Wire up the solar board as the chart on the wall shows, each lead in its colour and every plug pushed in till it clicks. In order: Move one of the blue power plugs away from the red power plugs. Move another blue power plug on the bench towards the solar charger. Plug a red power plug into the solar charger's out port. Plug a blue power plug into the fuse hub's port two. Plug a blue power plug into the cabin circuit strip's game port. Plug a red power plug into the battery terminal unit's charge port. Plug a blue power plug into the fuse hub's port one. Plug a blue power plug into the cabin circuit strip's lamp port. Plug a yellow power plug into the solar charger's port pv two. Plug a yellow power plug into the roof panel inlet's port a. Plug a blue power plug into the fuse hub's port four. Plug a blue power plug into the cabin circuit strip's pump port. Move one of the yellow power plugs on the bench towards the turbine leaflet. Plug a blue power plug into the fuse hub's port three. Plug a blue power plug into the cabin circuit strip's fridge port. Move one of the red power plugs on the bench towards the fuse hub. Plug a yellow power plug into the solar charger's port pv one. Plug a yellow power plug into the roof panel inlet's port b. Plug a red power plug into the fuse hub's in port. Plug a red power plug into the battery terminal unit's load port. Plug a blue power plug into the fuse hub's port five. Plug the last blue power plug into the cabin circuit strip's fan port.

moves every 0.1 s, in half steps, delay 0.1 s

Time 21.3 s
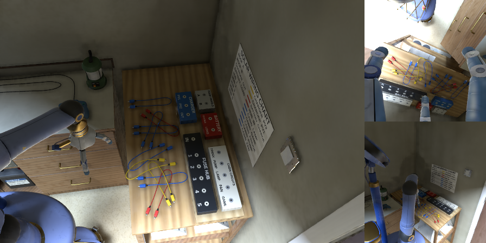C556 R425753383499600499494501600142t500418647i571541647m429541647e380672318

hold
B502503501
B508509502
B516518504
B523526507
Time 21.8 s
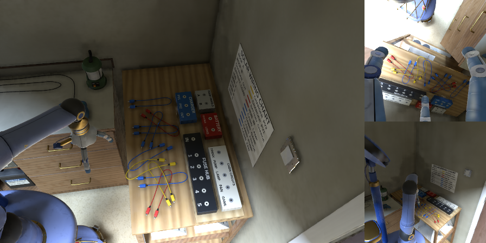C556 R427753386500600500493500600142t500418647i571541647m429541647e381672320

B529534509
B534540510
B538545511
B541548512
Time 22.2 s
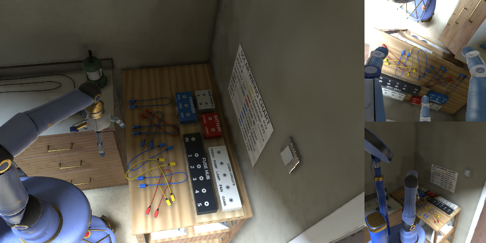C556 R437753405500600500490500600142t500418647i571541647m429541647e392672336

B542549512
B541548512
B539546512
B535542510
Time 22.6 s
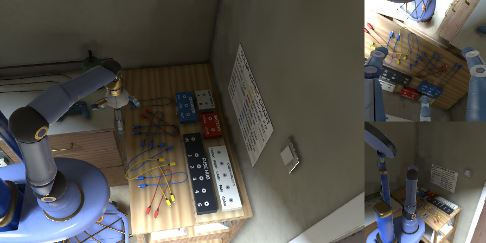C556 R450753430499600499487501599142t500418647i571541647m429541647e408672359

B530536509
B524528507
B518520505
B510511503
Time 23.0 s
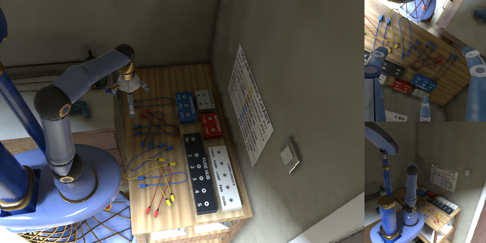C556 R459753448499600499484501599142t500418647i571541647m429541647e420672380

hold
hold
hold
hold
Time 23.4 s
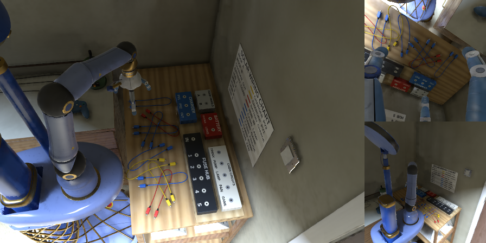C556 R459753449499600499484501599142t500418647i571541647m429541647e421672381

hold
hold
R510496493498500501500t500505500i495497500m505497500
R521498485496502501500t500511500i491495500m509495500
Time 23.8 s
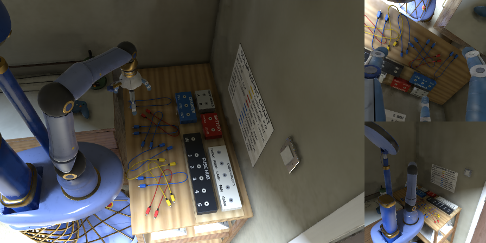C556 R460753449499600499484501599142t500418647i571541647m429541647e421672381

R528528480488504501500t500511500i490494500m510494500
R529564482481508501500t500509499i491495499m509495499
R530594484474512501500t500507500i491495500m509495500
R527608483467514501500t500505500i490495500m510495500
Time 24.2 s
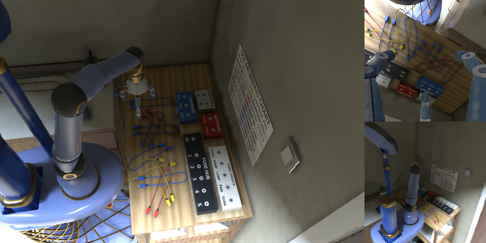C556 R465762445498599489488511599118t500432647i558533647m442533647e429673383

R526614484461514501500t500506500i490494500m510494500
R525616487458514500500t500507500i490494500m510494500
R525616487459514497500t500508500i490494500m510494500
R524614485459514494500t500508500i490494500m510494500
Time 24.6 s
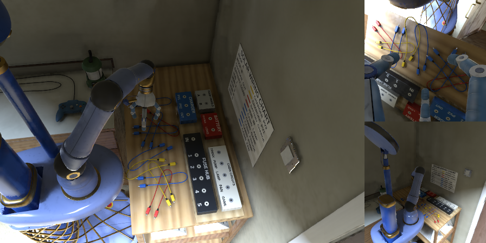C556 R472790440494590457500543590091t500441647i544526647m456526647e455690401

R521608485464512494500t500508500i491495500m509495500
R518600487470510496500t500508500i496497500m504498500
R513588491478506496500t500508500i496498500m504498500
R510574493485504496500t500510500i498499500
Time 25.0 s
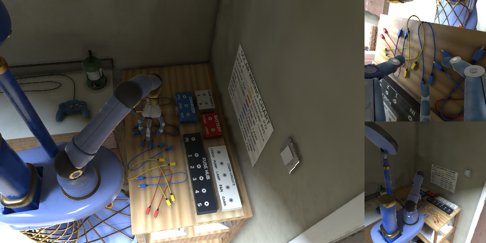C556 R476809437492578438507562578074t500450647i537521647m463522647e464705414

R505556497t500505499i491495498m509495498
R502540499499500498500t500501500i499500500m501499500
R500520500t500502500i499499500m501499500
R500506500i503502501m497502501
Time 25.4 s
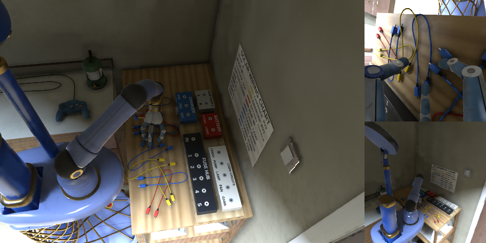C556 R476820436492575434509566574063t500457647i533519646m467519646e467717421

Ri502501500
Rm498501500
Rt500501500
hold
R500500500t500505500i495497500m505497500
R498502501497502500500t500511500i490494500m510494500
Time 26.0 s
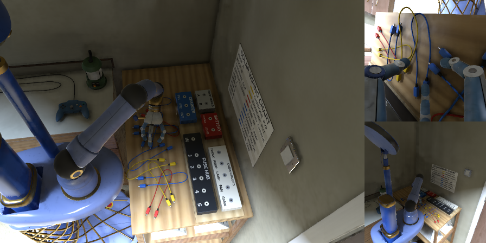C556 R477820436492575435509566575064t500460647i535520647m465520647e467716421

R497506502494504502500t500512500i490494500m510494500
R496508501494504502500t500512500i490494500m511494500
R497510500493504500500t500504500i498499500m502499500
R497514500t500507498i491495497m509495497
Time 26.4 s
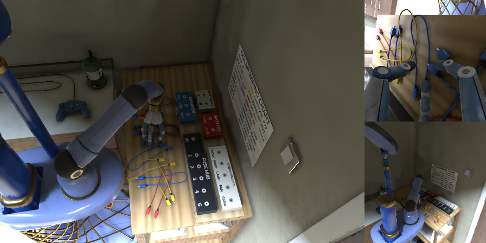C556 R476821437490573432510568572040t500472647i525514647m476514647e467719422

R500518500496502501500t500502500i498499500m502499500
R499520498t500504500i497498500m504498500
R500518500i498499501
R500514500t500507497i490494496m510494496
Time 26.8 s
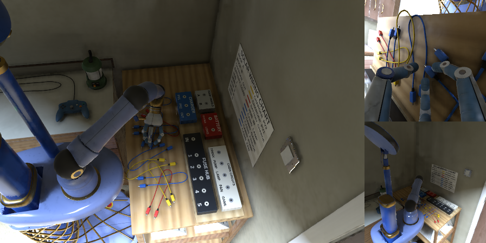C556 R476825437489570430511571570030t500477646i520512646m480511646e468723425

R500510500t500515493i481489490m519489490
Rt500515493i481489489m519489489
Rt500507497i489495494m512494494
Rt500488506i507508505m494508504
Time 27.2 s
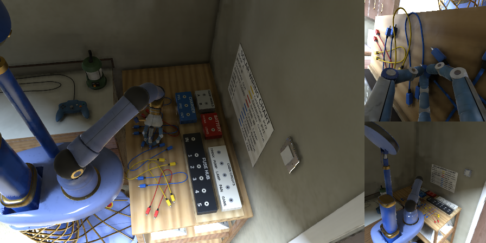C556 R476827437489570430511571570007t500491640i512503642m488503643e468725425

Rt500485508i508510506m492510506
Rt500489505i508510505m492510505
Rt500499502i501503502m499502502
R500504500t500506500i494497500m506497500
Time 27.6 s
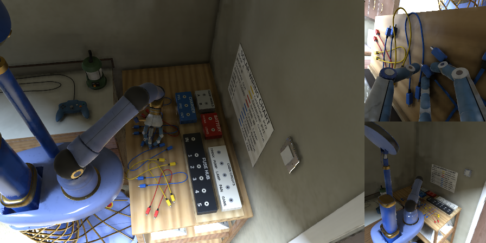C556 R476827437489571430511571570027t500479647i519511647m481511648e468725425

R500508500i494497499m506496499
Rt500506499i493497499m507496499
Rt500502499i497499499m503499499
R499502498t500506497i491496495m509496495
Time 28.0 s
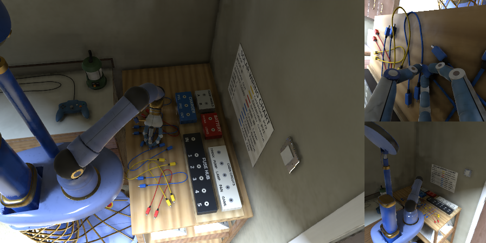C556 R476828437489571430511571570014t500485647i514507647m486507647e468726426

Rt500511494i483492490m517492490
R500494500t500516491i477489484m523488484
R500484500i476489484m525488483e504492492
R500472500t500510494i476489484m525489483
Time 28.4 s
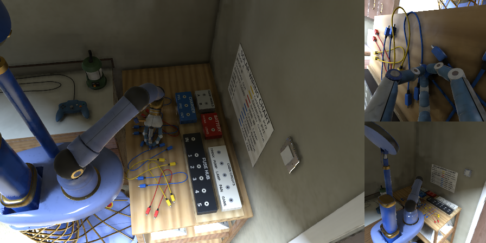C556 R476827437489571430511571570005t500494642i512504645m488503645e468725425

R500462500t500505497i475491484m525493484
R500458500t500504498m525495484
R500460500i476493485m525495485
R500472500t500503499m524496486
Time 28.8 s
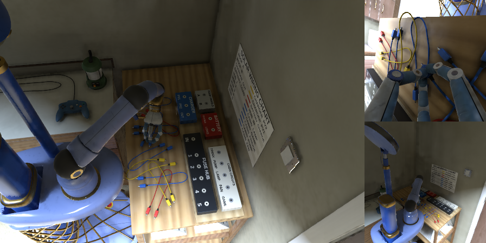C556 R476819437489571430511571570002t500496641i512503645m488501645e467719423

hold
Ri476494486m524498486
Rt500502499i477495487
R500498500m524499487
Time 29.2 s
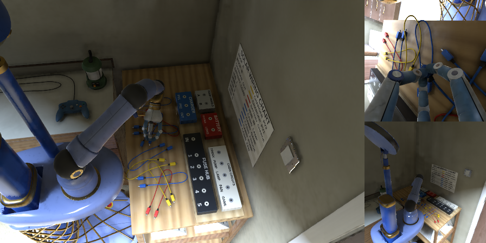C556 R476817437489571430511571570002t500496641i512503645m488501645e467718422

R502482503t500501500i477495487
R506464513t500500501
R515450531507492507500i477496487m524499487
R526444550518480514500t500499500
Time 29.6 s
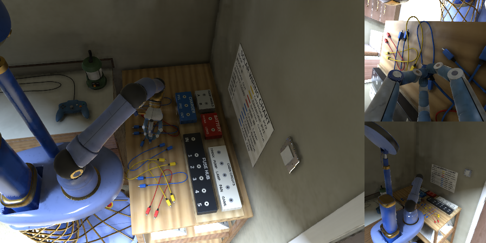C556 R476813438489571430511571570003t500496642i512503645m488502645e466716422

R531450561524468520500t500498501i478496488m523500488
R531458568531460522500t500497501i479497488
R527468569533454523500i478496488
R522474565534450520500i477496487
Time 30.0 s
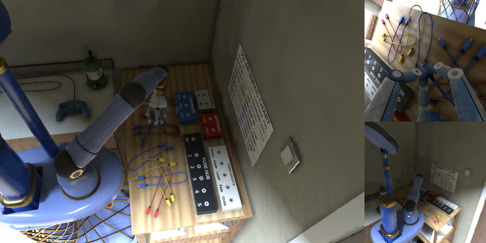C556 R482803452492581441485557581004t500495642i512504645m489502645e466713420

R517480562533450519500t500506496i480492488m519493488
R511484561532448514500t500507495m520493487
R506490560533446511500t500506496i479492487
R502492558531446510500i478492486m522494487e509496481
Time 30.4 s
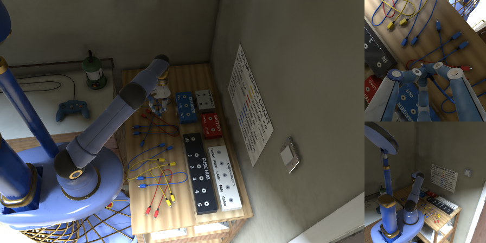C556 R486799466498592461447532578003t500496641i512503645m488501645e466712417

R499494557529446506500t500506497i477492485m523494486e509496481
R498496556530444504500i476492485e507492483
R493498556529444499500e507492483
R491500553529444496500
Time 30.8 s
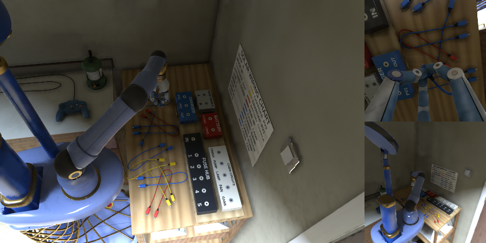C556 R486797481505599486414512550002t500496641i512502645m488501645e468711414

R489504554527444493500
R487506554526444492500t500505497i477493486m523495486
R483510552525444487500
R480512548526444484500
